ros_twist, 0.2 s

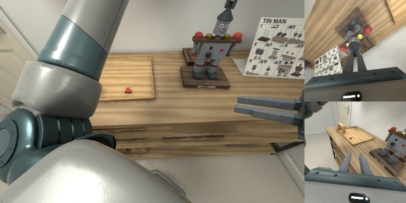R 459 -42 971, 1 91 -42, 100 -1 0, 33. L 764 145 1142, 34 2 -94, -7 100 0, 13. Base. Head 36 51. Camera 117 44 1264, 50 37 -78, 59 -81 0

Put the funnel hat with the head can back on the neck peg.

right_twist: {linear: {x: 0.000, y: 0.000, z: 0.000}, angular: {x: 0.00, y: 0.00, z: 0.00}}
right_gripper: {position: 0.033}
left_twist: {linear: {x: 0.000, y: 0.002, z: -0.001}, angular: {x: 0.00, y: 0.00, z: 0.00}}
left_gripper: {position: 0.028}
cmd_vel: {linear: {x: 0.000, y: 0.000}, angular: {z: 0.00}}
head: {pan: 0.00, tilt: 0.00}
